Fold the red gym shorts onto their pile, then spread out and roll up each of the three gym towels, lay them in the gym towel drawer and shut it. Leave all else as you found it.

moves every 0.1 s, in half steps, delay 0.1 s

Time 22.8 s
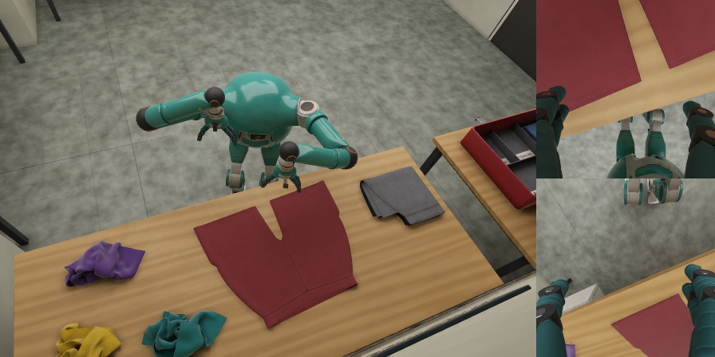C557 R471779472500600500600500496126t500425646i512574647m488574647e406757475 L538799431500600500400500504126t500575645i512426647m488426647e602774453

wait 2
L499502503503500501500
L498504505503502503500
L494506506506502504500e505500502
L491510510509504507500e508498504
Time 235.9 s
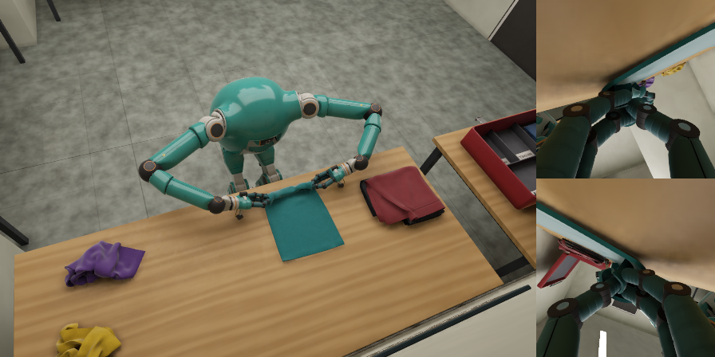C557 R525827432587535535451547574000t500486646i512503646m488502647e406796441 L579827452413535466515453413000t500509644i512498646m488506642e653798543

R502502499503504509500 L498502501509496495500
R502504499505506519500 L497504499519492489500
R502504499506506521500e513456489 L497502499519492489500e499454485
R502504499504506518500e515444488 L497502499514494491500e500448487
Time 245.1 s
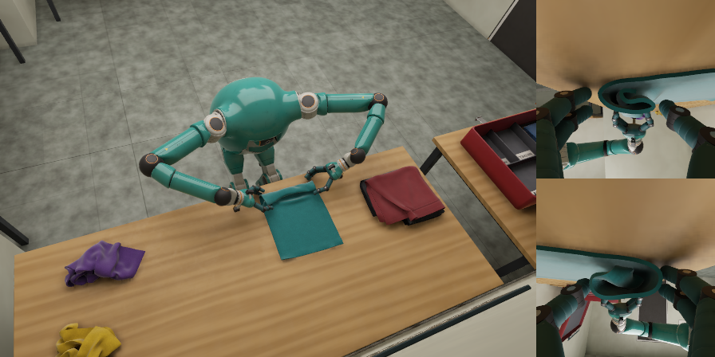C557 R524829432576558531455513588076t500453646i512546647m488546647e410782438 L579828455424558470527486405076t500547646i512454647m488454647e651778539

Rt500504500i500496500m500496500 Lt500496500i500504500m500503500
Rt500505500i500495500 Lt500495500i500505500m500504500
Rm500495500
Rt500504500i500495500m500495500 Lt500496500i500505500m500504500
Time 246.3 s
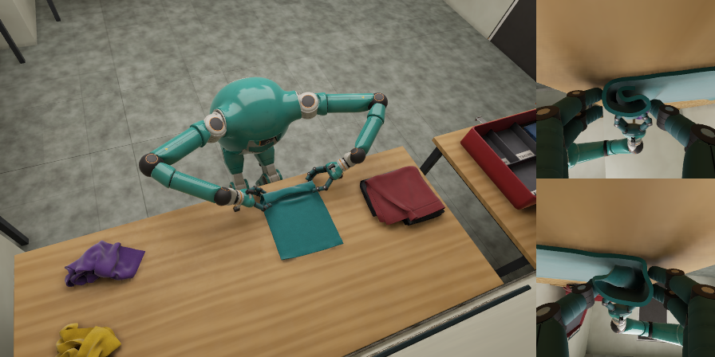C557 R524829433576557531455513588048t500467646i512532647m488532647e410782438 L579828455424558470528486405049t500533646i512468647m488467647e652778540

Rt500505500i500494500m500494500 Lt500494500i500505500m500506500
Rt500506500i500494500m500494500 Lt500494500i500505500m500506500
Rt500506500i500494500m500494500 Lt500494500i500505500m500506500
Rt500506500i500494500m500494500 Lt500494500i500505500m500506500
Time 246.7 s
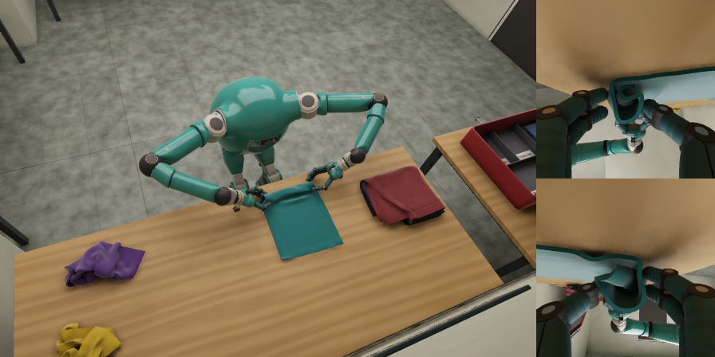C557 R524829433576557531455513588036t500473646i512526647m488526647e410782438 L579828455424558470528486405036t500526646i512473647m488473647e652778540

Rt500506500i500494500m500494500 Lt500494500i500506500m500506500
Rt500506500i500494500m500494500 Lt500494500i500506500m500506500
Rt500506500i500494500m500494500 Lt500494500i500506500m500506500
Rt500506500i500494500m500494500 Lt500494500i500506500m500506500
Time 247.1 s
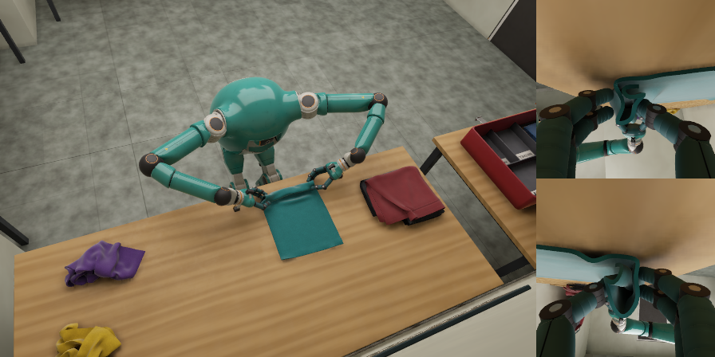C557 R524829433576557531455513588023t500480646i512520647m488519647e410782438 L579828455424558470528486405022t500519646i512479647m488480647e651778540

Rt500506500i500494500m500494500 Lt500494500i500506500m500506500
Rt500506499i500494499m500493499 Lt500494500i500506500m500506500
Rt500507499i500493499m500493499 Lt500494499i500506499m500506499
Rt500505499i500493499m500493499 Lt500493499i500506499m500507499
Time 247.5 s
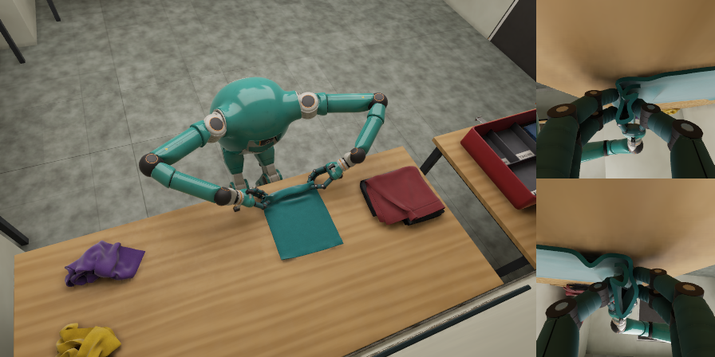C557 R524829433576557531455513588014t500484646i512516648m488515647e410782438 L579828455424558470528486405011t500513646i512485647m488486647e651778540

Rt500502499i500493499m500493499 Lt500493499i500507499m500507499
Ri500492499m500493499 Lt500498499
Ri500491499m500492499 Li500507499m500506500
Ri500491499 Li500508499m500506500
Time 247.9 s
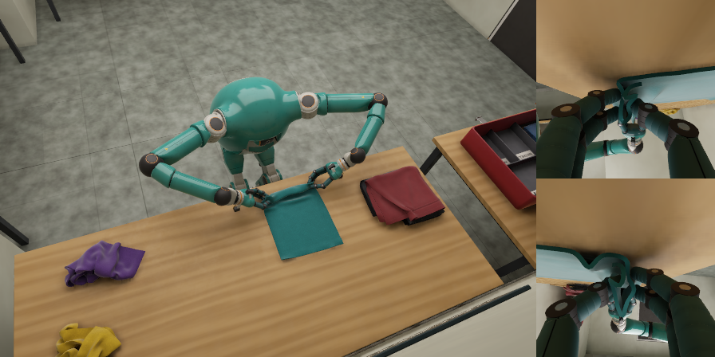C557 R524829433576557531455513588012t500482647i512513648m488511648e410782438 L579828455424557470528486405006t500512647i512488648m488490647e651778540

Ri500490498m500492499 Lm500506499
Rt500504499i500494498m500492499 Li500508499m500507499
Rm500491499 Li500508499m500507499
Rt500510497i500490496m500493497 Li500509498
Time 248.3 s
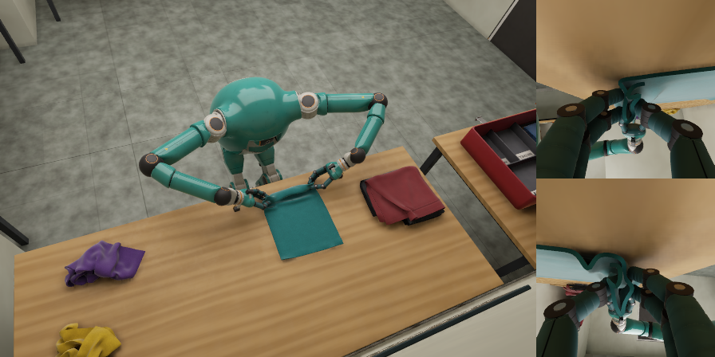C557 R524829433576557531455513588011t500481647i512510649m488507649e410782438 L579828455424558470528486405005t500515647i512491648m488494648e651778540

Rt500520491i500482492m500486492 Lt500486494i500511495m500509495
Rt500530484i500475487m500479487 Lt500474488i500519490m500517491
Rt500531482i500474485m500477486 Lt500465480i500525485m500524486
Lm500523486
Rt500530483i500475486 L502500499501500502500
R500496500508506499500 L502496499506494506500
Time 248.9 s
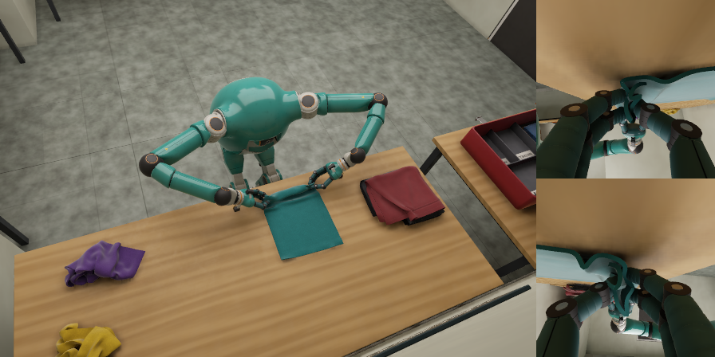C557 R524829433576557531455513588002t500485645i512506647m488503646e410782438 L579828455424557470528486405001t500514646i512494647m488497647e651778540

R498490501520512501500 L503492497515488512500e501506502
R496486501524514502500 L502490495521484516500e503514503
R498486501526516501500 L502488495521484518500e503516503
R498488501526516501500 L503488497521484516500e501510504
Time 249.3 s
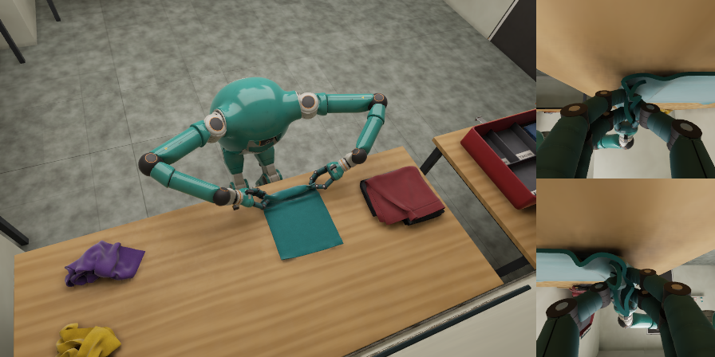C557 R524827433578554532461502592001t500486645i512505647m488503646e409781439 L579827454422554469535498406000t500513646i512495647m488497647e652780540

R498488501526516501500 L503490497521484516500e501510502
R498490501527516503500 L503490497521486518500
R500496500528514507500 L501496497523486517500
R499498498530514506500 L501498497525486516500
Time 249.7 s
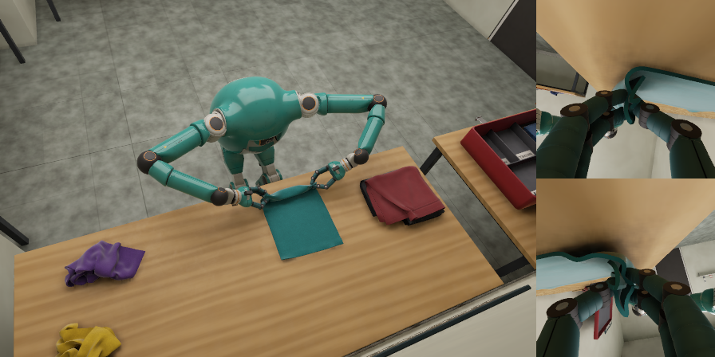C557 R524824433581549532473483595000t500486645i512505647m488502646e408780441 L580824453419549468545518412000t500513646i512495647m488497647e652782541

R499498498530514506500 L502498499527484516500
R499498498530514506500 L502498499527484516500t500469482
R500500500530514506500 L502500499526486514500
R500500500530514506500 L502500499524486515500
